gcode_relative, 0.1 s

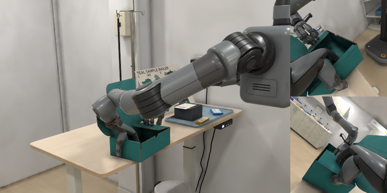R 562 85 973, -7 45 -89, -14 88 45, 45, tips 16 10 124, 26 69 124, 6 73 124, -14 68 121. L 538 268 904, 0 6 -100, 2 100 6, 67, tips 17 -5 123, 27 -86 125, 6 -91 124, -16 -86 121. Base. Camera -394 1073 1392, 70 -69 -21, -71 -71 -3

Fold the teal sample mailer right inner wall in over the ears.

T1 G91 G1 X0.0 Y-0.7 Z-1.7 A-1.3 B-0.2 C0.0 S35.5
T1 M100 (thumb) 0.0 1.5 0.2
T1 M100 (index) -0.1 -1.4 0.2
T1 M100 (middle) 0.0 -1.4 0.1
T1 M100 (ring) 0.1 -1.5 0.0
T2 G91 G1 X-0.1 Y-0.3 Z-0.1 A0.0 B0.0 C0.0 S51.9
T2 M100 (middle) 0.0 1.0 0.0
